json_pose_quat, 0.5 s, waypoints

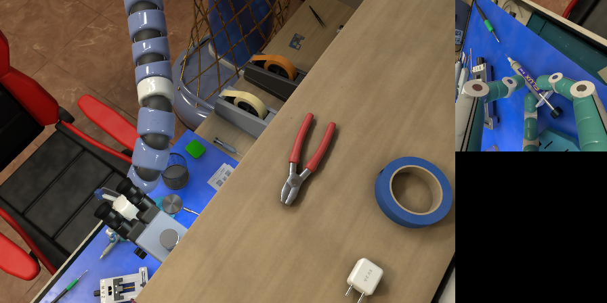R 945 306 771, 73 0 -68, -68 0 -73, 18, tips 0 -18 145, 14 8 144, -15 8 144. Camera 971 693 1926, -33 -23 -91, -58 81 1
{"arm": {"position": [0.945, 0.306, 0.771], "rotation": [0.281, -0.648, 0.649, -0.282], "gripper": 0.018, "thumb": [0.000, -0.018, 0.145], "index": [0.014, 0.008, 0.144], "middle": [-0.015, 0.008, 0.144]}}

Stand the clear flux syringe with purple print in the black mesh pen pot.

{"arm": {"position": [0.944, 0.305, 0.770], "gripper": 0.014, "thumb": [0.000, -0.014, 0.145], "index": [0.011, 0.006, 0.145], "middle": [-0.011, 0.007, 0.145]}}
